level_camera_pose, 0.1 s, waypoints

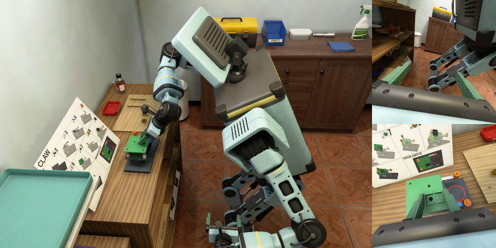R -230 862 965, -66 75 9, 13 -1 99, 46. L 111 1086 701, 11 27 96, 99 -1 -11, 110. Base. Camera 1839, -3 63 77, 100 4 0
R443715491434575509513499599046 L528772425511527596599499489110 B500500500

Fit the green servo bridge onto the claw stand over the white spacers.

R442716491435575512513496599035 B501500500
